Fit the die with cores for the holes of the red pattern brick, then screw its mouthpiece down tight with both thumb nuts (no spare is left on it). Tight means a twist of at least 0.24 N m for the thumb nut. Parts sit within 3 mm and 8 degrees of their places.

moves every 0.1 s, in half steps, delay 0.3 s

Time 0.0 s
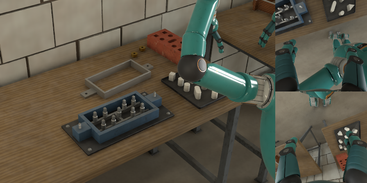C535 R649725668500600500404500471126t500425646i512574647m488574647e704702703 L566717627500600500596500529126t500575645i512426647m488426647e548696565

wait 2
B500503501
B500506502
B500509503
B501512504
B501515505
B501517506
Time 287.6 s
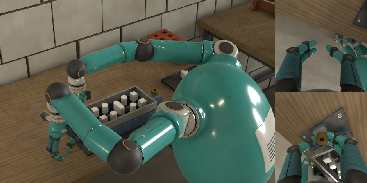C535 R450777595500600500490500599023t500480645i512522646m488519646e509724641 L446756527501600500562500579024t500521646i512480646m488480647e496710474

R498500499500538500500
R498500499500540500500
R498502499500540500500
R498502499500538500500
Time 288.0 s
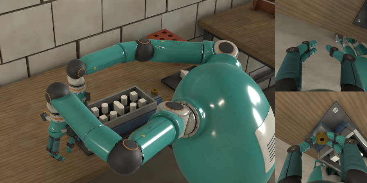C535 R450777595500600500520500598023t500480646i512522646m488519646e509724640 L446756527501600500562500579024t500521646i512480646m488480647e496710474

R500502500500538500500
R500502500500538500500
R497500500500540500500
R497502500500540500500
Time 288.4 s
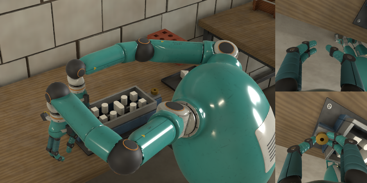C535 R450777595500600500547500588023t500480646i512522646m488519646e509724640 L446756527501600500562500579024t500521646i512480646m488480647e496710474

R500502500500538500500
R500502500500538500500
R499502502500540500500
R499500502500540500500
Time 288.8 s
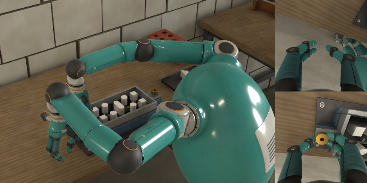C535 R449777595500600500571500571023t500480646i512522646m488519646e509724640 L446756527501600500562500579024t500521646i512480646m488480647e496710474

R499502502501538498500
R499502502501538498500
R499500502500538500500
R499502502500540500500
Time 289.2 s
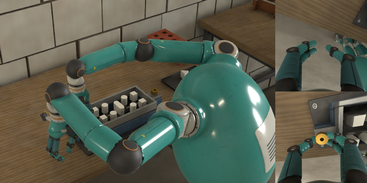C535 R449777595500600500590500544023t500480646i512522646m488519646e509723639 L446756527501600500562500579024t500521646i512480646m488480647e496710474

R499502502500540500500
R499502502500540500500
R499502502500538500500
R499500502500538500500
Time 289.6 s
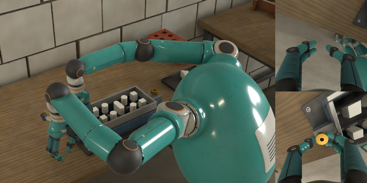C535 R449777595500600500598500520023t500480646i512522646m488519646e509723639 L446756527501600500562500579024t500521646i512480646m488480647e496710474

R499500502500538500500
R499502502500540500500
R502502501500540500500
R502502501500540500500
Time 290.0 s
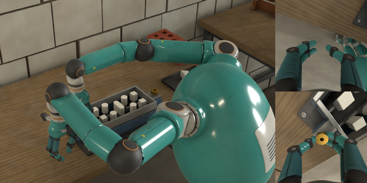C535 R449777595500600500600500491023t500480646i512522646m488519646e509723639 L446756527501600500562500579024t500521646i512480646m488480647e496710474

R499502502501538498500
R499502502501538498500
R502500501500538500500
R502502501500538500500
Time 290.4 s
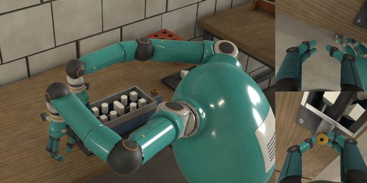C535 R449777596500600500591500459023t500480646i512522646m488519646e509723639 L446756527501600500562500579024t500521646i512480646m488480647e496710474

R502502501500540500500
R502500501500536500500
R502502501500530500500
R502502501500522500500
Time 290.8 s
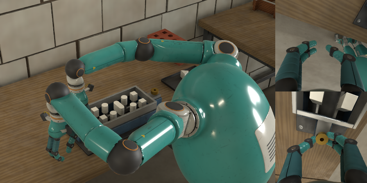C535 R449777596500600500576500434023t500480646i512522646m488519646e509723640 L446756527501600500562500579024t500521646i512480646m488480647e496710474

R502500501500514500500
R502500501500508500500
hold
hold
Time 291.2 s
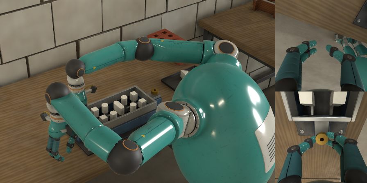C535 R449777596500600500564500423023t500480646i512522646m488519646e509722640 L446756527501600500562500579024t500521646i512480646m488480647e496710474

R503500500t500509497i500492498m500493498
R506500499t500504499i500497499m500497499
R507500498500482500500t500499500i500501500m500501500
R506500499500460497500t500498500i500502500m500502500
R504500498500432497500t500498500i500504500m500504500
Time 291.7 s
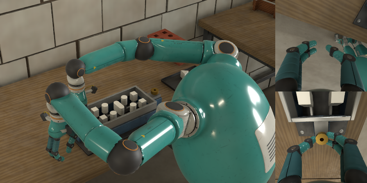C535 R449777596499600500561500421024t500479646i512522646m488519646e509722641 L445756527501600500562500579024t500521646i512480646m488480647e496710474

R503500497500410500500t500497500i500505500m500504500
R501500498499400502500t500494499i500505500m500506500
R501500498500398500500t500494499i500501501m500504500
R500500500500398500500t500496499
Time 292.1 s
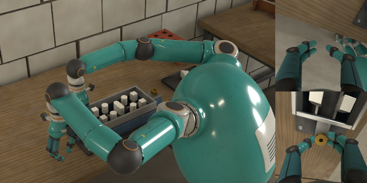C535 R450777596500600500590500456032t500475646i512526646m488523646e509723641 L446756527501600500562500579024t500521646i512480646m488480647e496710474

R498500499500398500500t500500499i500499500m500501500
R499500502500400500500t500501500
R500500500500398500500
R500500500500398500500t500501500i500501500
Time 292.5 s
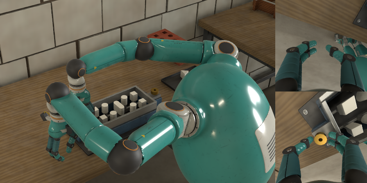C535 R450777596500600500598500521040t500470645i512527647m488527646e509723641 L446756527501600500562500579024t500521646i512480646m488480647e496710474

R500500500500398500500t500501500
R500500500500398500500
R500500500500398500500
R500500500500400500500
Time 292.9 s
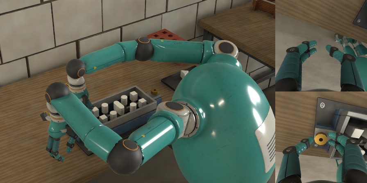C535 R450777596500600500557500582039t500471645i512527646m488527646e509723641 L446756527501600500562500579024t500521646i512480646m488480647e496710474

R500500500500398500500
R500500500500398500500
R500500500500398500500
R500500500500398500500
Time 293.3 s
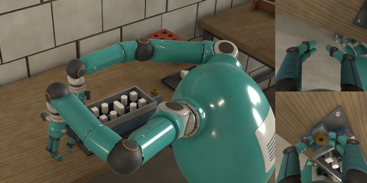C535 R450777596500600500486500599038t500471645i512527646m488527646e509723641 L446756527501600500562500579024t500521646i512480646m488480647e496710474

R500500500500400500500
R500500500500400500500
R500500500498398499500
R500500500498398499500
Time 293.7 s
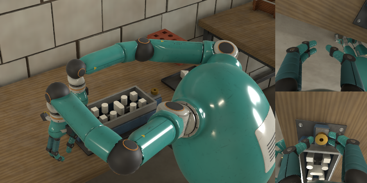C535 R450777595500600500416500554038t500471645i512527646m488527646e509724641 L446756527501600500562500579024t500521646i512480646m488480647e496710474

R500500500500404500500
R500500500500426500500
R500500500500454500500
R500500500500478500500
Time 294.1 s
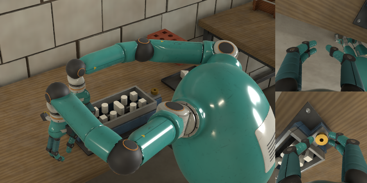C535 R450777595500600500400500492038t500471645i512527646m488527646e509724641 L446756527501600500562500579024t500521646i512480646m488480647e496710474

hold
hold
hold
Rt500505500i500496500m500495500
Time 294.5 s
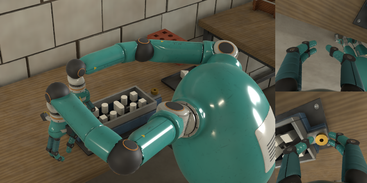C535 R450777596500600500407500463038t500471645i512527646m488527646e509724641 L446756527501600500562500579024t500521646i512480646m488480647e496710474

hold
Rt500505500i500496500m500495500
Rt500505500i500496500m500495500
Rt500499500i500496500m500495500
Rt500499500i500496500m500499500
R500500500500508500500i500496500
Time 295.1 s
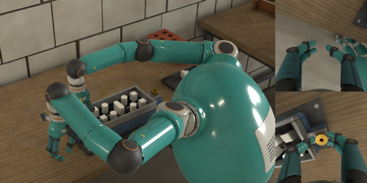C535 R450777596500600500407500463030t500476645i512524646m488523646e509724641 L446756527501600500562500579024t500521646i512480646m488480647e496710474

R500500500500526500500t500501500i500501500m500499500
R500500500500552500500t500505499i500498499m500496499
R500502500500582500500t500508498i500496499m500493498
R500502500500600500500t500506498i500496499m500494498
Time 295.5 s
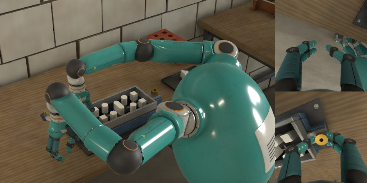C535 R450777596500600500406500465028t500475646i512520647m488521647e509724641 L446756527501600500562500579024t500521646i512480646m488480647e496710474

R500500500500604500500i500496499m500493498
R502500501500604500500t500505498
R502500501500604500500m500493498
R502500501500606500500t500506498i500496499m500492498
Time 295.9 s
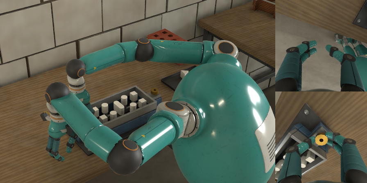C535 R450777595500600500402500519025t500478645i512519646m488521647e509724641 L446756527501600500562500579024t500521646i512480646m488480647e496710474

R502500501501606498500t500507498i500495499
R502500501501606498500t500508497i500494498m500491497
R503498500500604500500i500495498
R503498500500604500500
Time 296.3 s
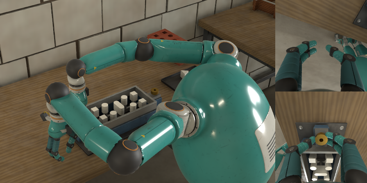C535 R450777595500600500443500582025t500478645i512519646m488521647e509723641 L446756527501600500562500579024t500521646i512480646m488480647e496710474

R503498500500606500500m500492498
R503498500500606500500
R503498500500604500500
R501498498500604500500e500504497
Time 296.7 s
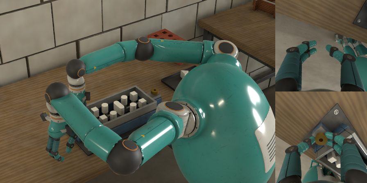C535 R450777596500600500517500598024t500477645i512518646m488520646e509723641 L445756527501600500562500579024t500521646i512480646m488480647e496710474

R500498500500606500500
R500498500500606500500
R501498498500604500500
R501498498500604500500
